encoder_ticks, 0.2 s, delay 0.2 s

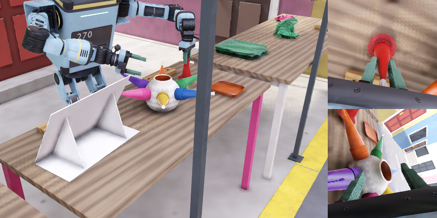R joints 110 34 -116 118 -15 -31 -149, 506 19 205, 58 76 -30, 39 6 92, 80. L joints 91 62 -74 100 -99 92 52, 484 372 145, 0 1 -100, 25 -97 -1, 27. Torso joints 461. Base. Camera 1749 -986 797, -65 61 -46, 68 73 0
3301,2439,733,3387,1872,1691,351,80,3084,2750,1211,3184,925,3093,2635,27,461,0,0,2048

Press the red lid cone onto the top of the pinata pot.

3154,2646,902,3368,1637,1929,437,80,3151,2632,1236,3127,953,3166,2628,24,462,0,0,2048
